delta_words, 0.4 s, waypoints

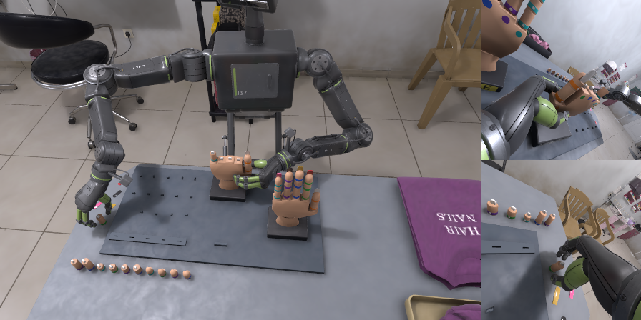R -475 834 509, -6 100 -5, -66 -8 -75, 39, tips 15 20 124, 24 74 125, 6 75 125, -10 41 60, -21 39 55. L -36 769 619, -98 15 11, 11 1 99, 22, tips 15 -28 124, 24 -65 125, 7 -65 125, -11 -43 56, -22 -41 51. Base. Camera 871, -3 75 66, 100 4 0

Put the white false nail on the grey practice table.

R up 59 cw 1 close 1t500499500i500500501m500499500r500500504l501500504 L left 1 down 3 away 1 tipaway 0 close 15t499471489i498517494m498515493r500500500l500500500 B500500500
